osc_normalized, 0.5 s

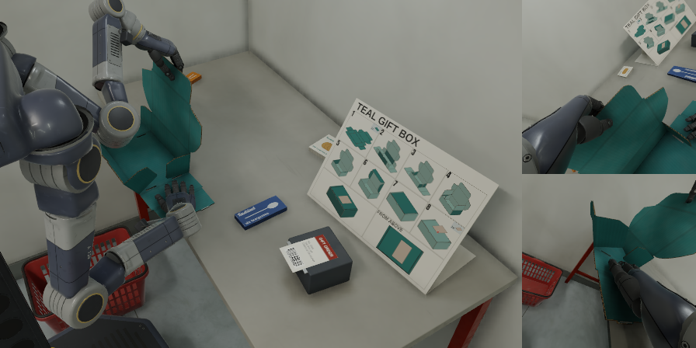R 361 -8 758, 13 27 -95, 40 87 30, 30, tips 56 104 74, 27 144 96, 4 154 99, -18 146 96, -40 123 85. L 492 195 1067, 2 -3 -100, -94 35 -3, 0, tips 17 -62 119, 20 -75 125, 3 -67 127, -12 -66 121, -27 -85 110. Base. Camera -60 -914 1774, 47 59 -66, 78 -62 0

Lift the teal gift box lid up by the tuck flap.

[0.000, 0.000, 0.000, 0.000, 0.000, 0.000, 0.43, 0.000, 0.000, 0.000, 0.000, 0.000, 0.000, 0.000, 0.000, 0.007, 0.000, 0.000, 0.000, 0.000, 0.000, 0.000, -0.030, 0.003, 0.002, 0.004, 0.006, 0.000, 1.00, -0.008, 0.005, 0.001, 0.000, 0.000, 0.000, 0.000, 0.000, 0.000, 0.000, 0.000, 0.000, 0.000, 0.000, 0.000, 0.000, 0.000, 0.000]
